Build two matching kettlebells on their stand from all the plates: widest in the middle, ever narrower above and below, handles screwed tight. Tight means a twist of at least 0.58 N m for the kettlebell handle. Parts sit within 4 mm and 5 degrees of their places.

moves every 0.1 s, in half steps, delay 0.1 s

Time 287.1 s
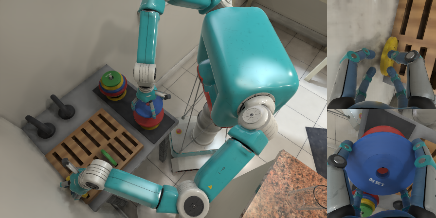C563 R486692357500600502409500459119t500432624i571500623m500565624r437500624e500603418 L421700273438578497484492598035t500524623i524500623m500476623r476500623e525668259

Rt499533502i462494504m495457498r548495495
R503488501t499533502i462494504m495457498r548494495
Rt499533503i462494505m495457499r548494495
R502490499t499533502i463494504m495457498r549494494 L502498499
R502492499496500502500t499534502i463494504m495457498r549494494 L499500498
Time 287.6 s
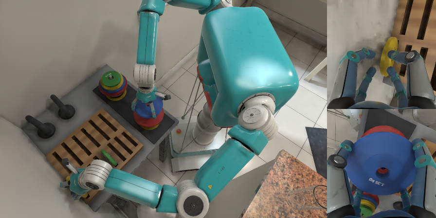C563 R486693357500600502409500459120t500432624i571500623m500565624r437500624e499604418 L421700273437578496484492598035t500524623i524500623m500476623r476500623e525668259

R500498500495502503500t499534503i463494505m495458499r548494495 L496504497
R500504500t499534503i463494505m495458499r548494495 L496504497
R502512499498500501500t499534502i463493504m495458498r549494494 L497508499
R502514499t499534502i463493504m495458498r549494494 L500512500
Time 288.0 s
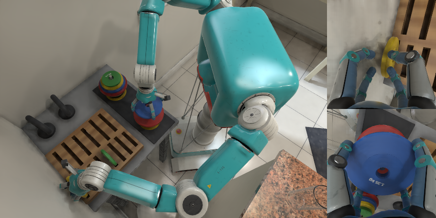C563 R486695357498600500409498460120t500432624i571500623m500565624r437500624e499605418 L420702273438578496484492598035t500524623i524500623m500476623r476500623e524669260

R503514501t499534502i463493504m495458498r549494494 L501516502
R503514501t499534503i463493505m495458499r548494495 L501516502
R503518501t499534503i464493505m495458499r548494495 L501518502
R503522501t499534502i464493504m495458499r548494495e488524502 L501518502
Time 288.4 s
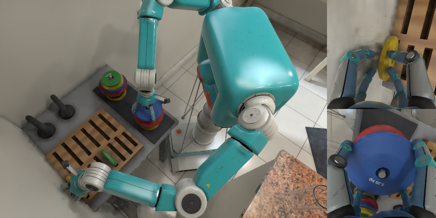C563 R486700357498600499409498459120t500432624i571500623m500565624r437500624e498608417 L420706273437578497484492598035t500524623i524500623m500476623r476500623e524670261

R503522501t499534502i464493504m495458499r549494494 L499518503
R502518499t499534502i464493504m495458499r549494494 L499514503
R502510499t499534502i464493505m495458499r548494495 L501508502
R502504499t499534502i464493505m495458499r548494495
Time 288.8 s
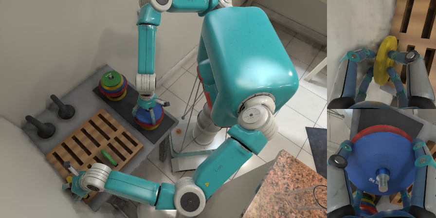C563 R486707357498600499409498459120t500432624i571500623m500565624r437500624e496613416 L419710273438578497484492598035t500524623i524500623m500476623r476500623e524672262

R502498499t499534502i464493505m495458499r548494495
Rt499534502i464493505m495458499r549494495
Rt499534502i465493505m495458499r548494495
Rt499534502i465493505m494458499r548494495
Rt499534502i465493505m494458499r548494495
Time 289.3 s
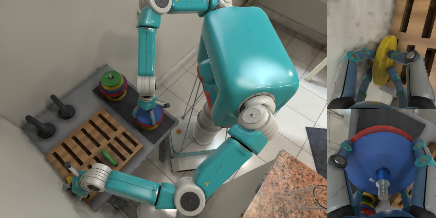C563 R486709357498600499409498459120t500432624i571500623m500565624r437500624e496615415 L419711273437578496484492598035t500524623i524500623m500476623r476500623e524672262

Rt499517503i482497504m497479502r525497501 Lt500496500i496500500m500504500r506500499
Rt500499500i500500501m500500501r500500501 Lr506500499
Rt500499500i501500500m500501500r499500500 Lt500496500i496500500m500504500r505500500
Rt500498500i502500499m500502500r498500500 Lt500496500i498500500m500502500r499500500
Rt500498500i503500498m500503500r498500500 Lt500496500i501500500m500499500
Rt500493498i508500496m500509498r490500498 Lt500499500i499500500m500501500r503500499
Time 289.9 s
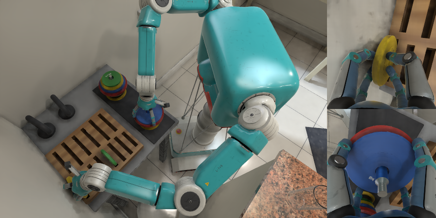C563 R486708356498600499409498460125t500429623i573500623m500567623r434500624e496614416 L419711273437578497484491598028t500520623i521500623m500478623r479500624e524672262

Rt500493497i506500497m500509497r488500497 Lt500491495i485500493m500515493r517500493
Ri502500499m500507497r491500497 Lt500483490i472500484m500528484r529500484
Lt500478485i465500475m500535476r536500475
Rt500500499 Lt500480487i466500476m500533477
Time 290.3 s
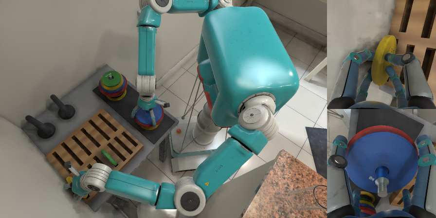C563 R486708356498600499409498459126t500422621i579500620m500576621r423500621e496614416 L419711273438578497484491598022t500516621i519500623m500481622r480500623e524672262

L500496496499500503500i468500478m500532478
hold
hold
hold
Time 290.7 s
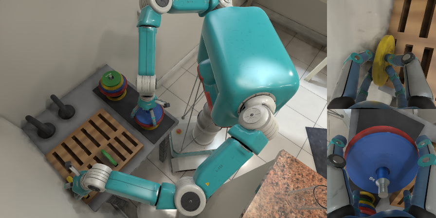C563 R486708357498600499409498459126t500422620i578500620m500578620r422500620e496614416 L420711274438578498485491598021t500516621i518500622m500482622r481500623e524672262

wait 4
R500498500
hold
hold
R500496500
hold
R500494500 L498494496
R502486499 L500490496
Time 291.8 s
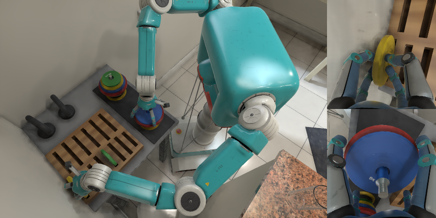C563 R486709357498600499409498459126t500422620i578500620m500578620r422500620e496614416 L420711274438578498485490598020t500516621i518500622m500482622r481500623e524672262

R502476499 L501486497
R502456499 L502480499t500481488i469499478m499531478r535499474
R502436499 L503472501e504500498
R503418501 L503466501
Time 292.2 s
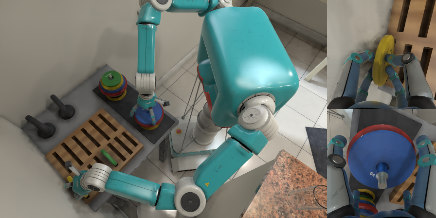C563 R486704356498600499409498460126t500422620i578500620m500578620r422500620e496612417 L420711274439579498485491598020t500515621i518500622m500482622r481500623e524672262

R504406503e516450521 L503460505
R498410501497500504500 L506458506
R492426498492500506500t500505503i495500503m500496503r505500503 L506458508
R489454497484500513500m500495503r506500503 L509454509
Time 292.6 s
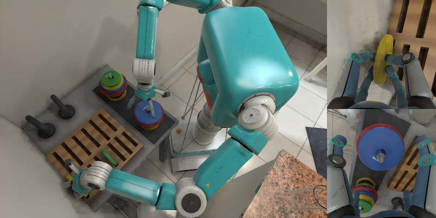C563 R485686356497600498409497459126t500422620i578500620m500578620r422500620e499602422 L421707275439579498485491598020t500515621i517500622m500482622r483500622e524672261

R487476498479500520500i494500503m500494503r506500503 L510454510
R489488497476500522500t500503501i495500501m500494501r505500501 L513452516501500502500t500482489i471499479m499529480r533499475
R490492494474500523500e518466517 L517454523504504498500i472499481m499527482r533499475
R486494496474500523500t500502500 L519446526504504498500i472499480m499527482r533499474
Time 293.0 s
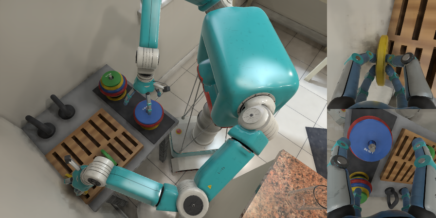C563 R482679355485597484410480461126t500427623i572500623m500572623r428500623e501595427 L423701277438579498484491598017t500515621i515500621m500485621r482500622e525669260

R486492494474500523500t500500501i497500501m500497501r503500501 L523446526505504497500i472499481m499527482r534499474
R486494494474502523500t500508503i486500503m500486503r514500503 L524444528505504497500i472499481m498527482r534499474
R486496496476500522500t500501500i501500500m500501500r499500500 L523448531507506496500i472499481m498527482r534499474
R489496497476500519500i504500499m500504499e532476479 L525454534505506497500i472499481m498527482r534499474
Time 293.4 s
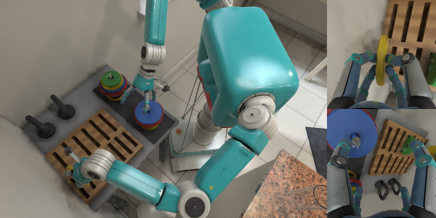C563 R477679353468588465415457468122t500430624i566500624m500566624r434500625e507588428 L427691283441580503487487598017t500515621i515500621m500485621r482500622e525666258

R489496497478500519500r493500498 L524460537504504495500i472499481m498527482r534499474
R488498495478500519500 L526462545504504495500m498527482
R483496493475500520500 L530462556505504497500i472499481m498527482
R483492493474500523500 L533464562505504497500i472499481m498527482r534500473
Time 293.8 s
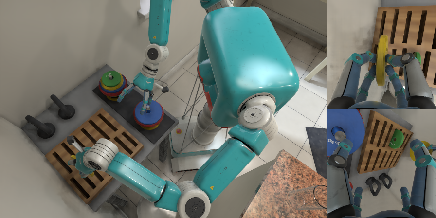C563 R474679352457576452423441476126t500430623i570500624m500569624r431500624e507587428 L432684291444582508490484598017t500515621i515500621m500485621r482500623e524663258

R485492492475500525500 L533462562507504496500m498527483
R485494492472500524500 L532464560506504494500m498527483e484500517
R483494493474500523500 L532466560504504495500m498527483
R484496495474500523500 L531466563504506495500m498526483
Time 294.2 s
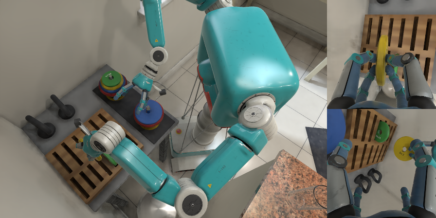C563 R470678350446557439434426489126t500430623i570500624m500570623r430500623e494601438 L438678304447584513492480598017t500515621i515500621m500485621r483500623e521662260

R486496494474500523500e470564516 L533464562507506496500m497526482
R485496492474500523500 L535466561507504496500i473500481m497526482r534500472
R485496492474500523500 L535464561505504497500t499482489m497526482
R485498492474500523500e477588521 L534468559504504495500t499482489m497526483
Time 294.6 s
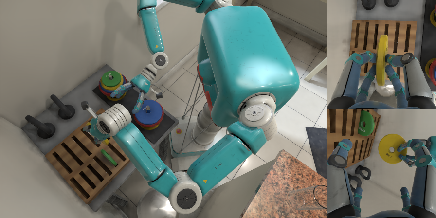C563 R465677348438535430447415505126t500430623i570500624m500570623r430500623e487615442 L444672318451585519495476597017t500515621i515500621m500485621r483500622e517660264

R485496492474500523500 L529466555506504494500t499482489m497526483
R485496497477500521500e488578516 L524472544504504495500t499482489m497526483e488494516
R490492494481500519500e492574515 L519474526t499482489m497526483
R494498497485500515500 L515486515t499482489m497526483
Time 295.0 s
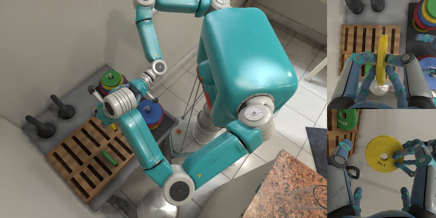C563 R461676346434511425461411521126t500430623i570500624m500570623r430500623e484632446 L450667329455586523497472596017t500515621i515500621m500485621r483500622e513659269

R495500498490500507500 Lt499482489m497526483
R499498498496500505500 L503494501503500501500t499482489m497526483
Lt499482489i473500482m497526483r535500471
Lt499482489m497526483
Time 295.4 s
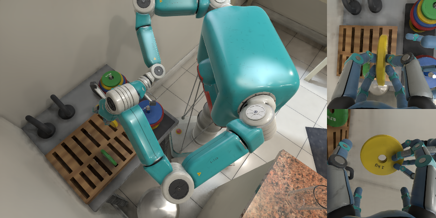C563 R460676346434501425467410528126t500430623i570500624m500570623r430500623e483640447 L451667331455586524497472596017t500515621i515500621m500485621r483500622e513658270

Lt499482489m497526483
Lt499482489m497526483
R498496496499500498500 Lt499482489m496526483
R494496492 Lt499482489m496526483
R487498484499498498500 Lm496526483
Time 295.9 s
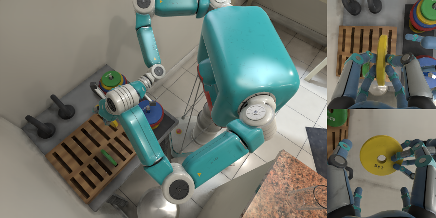C563 R459676345434501425467410529126t500430623i570500624m500570623r430500623e483641447 L451667331455586524497472596017t500515621i515500621m500485621r483500622e513658270

R481498476498498496500 Lm496526483
R477498474e501526493 Lm496526483r535500470
R478498476 Lt499482488m496526483
R481496476 Lt499482489m496526484
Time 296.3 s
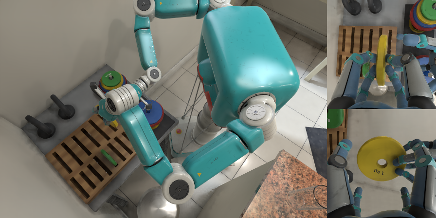C563 R455676340434501425465411529126t500430623i570500624m500570623r430500623e483643444 L451667331455586524497472596017t500515621i515500621m500485621r483500622e513659270

R483494477500498500500 Lt499482489i474501483m496525484
R487496480 Lt499482489m496525484r535501470
R487498484 Lt499482489i474501483m496525484r535501470
R493496490 Lt499482489i474501483m496525484r535501470
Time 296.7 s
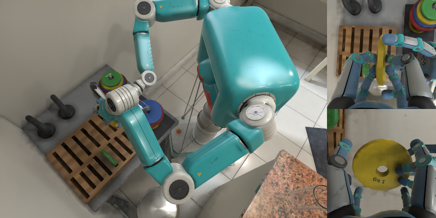C563 R450677335435501424465411529126t500430623i570500624m500570623r430500623e484645441 L451667331455586524497472596017t500515621i515500621m500485621r483500622e513659270

Lt499482489i474501483m496525484
L504490500t499482489i474501483m496525484
Lt499482488i474501483m496525484r535501469
Lt499482488i474501483m496525484r535501469
Lt499482488i474501483m496525484r535501469
Lt499482488i474501483m496525484r535501469
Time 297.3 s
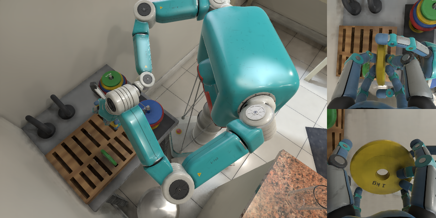C563 R449677334435501424464411529126t500430623i570500624m500570623r430500623e484646440 L451667331455586524497472596017t500515621i515500621m500485621r483500622e513659270

Lt499482489i474501484m496525485r535501469
Lt499482489i474501484m496525485r535501469
Lt499482488i474501483m496525484r535501468
R505496502 Lt499482489i474501483m496525485r535501469
Lt499482489i474501483m495525485r536501469
Lt499482488i474501483m495525484r536501468
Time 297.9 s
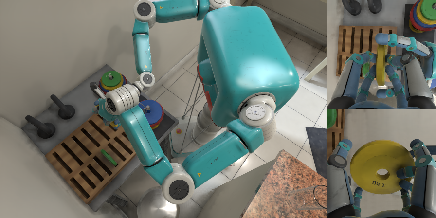C563 R449676334435501424465411529126t500430623i570500624m500570623r430500623e484646440 L451667331455586524497472596017t500515621i515500621m500485621r483500622e513659270

Lt499482488i474501483m495525484r536501468
Rt500506500i496500500m500496500r505500500 Lt499482488i474501483m495525484r536501468
Lt499482489i475501483m495525485r536501468
Ri496500500m500496500 Lt499482489i475501483m495525485r536501468
Rt500503500i497500500m500496500r504500500 Lt499482489i475501484m495524485r536501468
Ri497500500m500496500r504500500 Lt499482489i475501484m495524485r536501468
Rt500502500i497500500m500496500r504500500 Lt499482489i475501484m495524485r536501468
Rt500502500i497500500m500496500r504500500 Lt499482488i475501483m495524485r536501467
Rt500503500i497500500m500501500r504500500 Lt499482488i475501483m495524485r536501467
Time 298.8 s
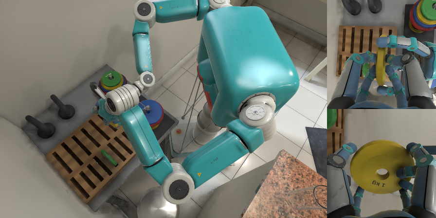C563 R449676334435501424465411529110t500438623i562500624m500562623r440500623e484646440 L451667331455586524497472596017t500515621i515500621m500485621r483500622e513659270

Rt500503500i502500500r504500500 Lt499482488i475501483m495524485r536501467
Rt500503500r499500500 Lt499482488i475501484m495524485r536501467
Rt500505501i490500501m500489501r510500501 Lt499482488i475501484m495524485r536501467
R503496501t500516501i471500501m500472501r527500500 Lt499482488i475501484m495524485r536501467
Rt500527499i457500496m500457496r543500494 Lt499482488i475501484m495524485r536501467
Rt500529498i456500495m500455495r545500493 Lt499482489i475502484m495524486r536501467
Lt499482489i475502484m495524486r536501467
Ri456500495 Lt499482488i475502484m495524485r536501466
Lt499482488i475502484m495524485r536501466
Lt499482488i475502484m495524485r536501466
Lt499482488i475502484m495524486r536501466
L503496501t499487492i482501490m498517491r529501479
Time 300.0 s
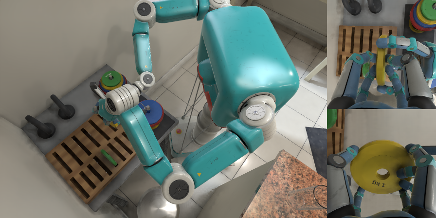C563 R449677334435501424465411529104t500442624i560500624m500560624r443500624e484646440 L451667331455586524497472596017t500515621i515500621m500485621r483500622e513659270

Lt500496498i494500498m499505498r510500495
Lt500501500i501500500m500499500r499500500
Lt500502500i501500500m500498500r498500500
L504494500
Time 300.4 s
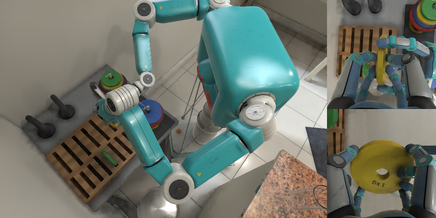C563 R449677334435502424464411529104t500442624i560500624m500559624r443500624e484646440 L451667331455586524497471596021t500517622i517500622m500483622r481500623e513659270

Li500500499
Ri456499495m499457495
Ri456499495m499457495 Lt500499499i499500499
Ri456499495m499457495r544499493 L504496500m500501499
Ri456499495m499457495r544499493 L507490496t500498499
Ri456499495m498457495r544499493 L511480494m500502499
Ri456499495m498457495r544499493 L515470490i498500499m500502500
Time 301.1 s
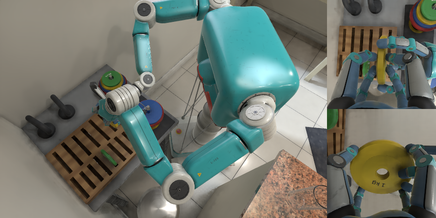C563 R449677334435502424464411529104t500442624i560500624m500559624r443500624e484646440 L451666331455586524497471596022t500518621i518500622m500482621r480500623e513658270

Ri456499495m498457495r544499493 L518464488
Ri456499495m498457495r544499493 L518462488t500499500i499500500
Ri456499495m498457495r544499493 L519462490t500504501i504500501m500496501r497500500
Ri456499495m498457495r544499493 L524458489t500506501i506500501m500494501r496500500e504468486
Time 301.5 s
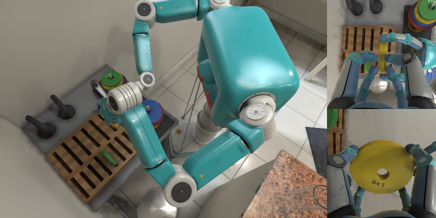C563 R449677334435502424464411529104t500442624i560500624m500559624r443500624e484646440 L454660328454586524497471596019t500516621i517500621m500484621r480500623e513655268

Ri456499495m498457495r544499493 L526454489t500506502m500494502e508458480
R505492502502500499500i456498495m498457495r544499493 L522462490t500504501i504500501m500496501e508462482
R509492504505500497500i456498495m498457495r544498493 L515476494t500503501m500497501
R514492509511500492500i456498495m498457495r544498493 L508486498i502500501
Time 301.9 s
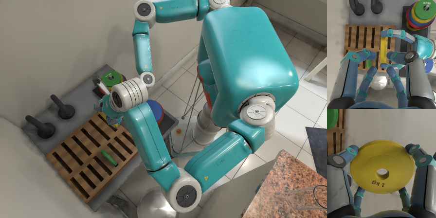C563 R450677334435502424464411528104t500442624i560500624m500559624r443500624e484646440 L458652326454586524497471596031t500522623i522500622m500478623r477500623e515647264

R517492511516500487500i456498495m497457495r544498493
R520490512518500483500i456498495m497457495r544498493
R521492514522500481500i456498495m497457495r544498493
R524492515524500481500i456498495m497457495r544498493e508424498
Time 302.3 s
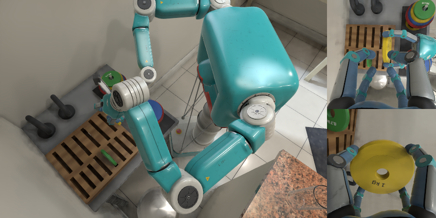C563 R452677336436517425456412518104t500442624i560500624m500559624r443500624e484638441 L459650326455586524497471596034t500524623i524500623m500476623r476500623e515646264

R525490516524500481500i456498495m497457495r544498493
R526490515524500481500i457498495m497457495r544498493
R525494516525500480500i456498495m497457495r544498493
R523492517525500480500i456497495m497458495r544498493e525422487
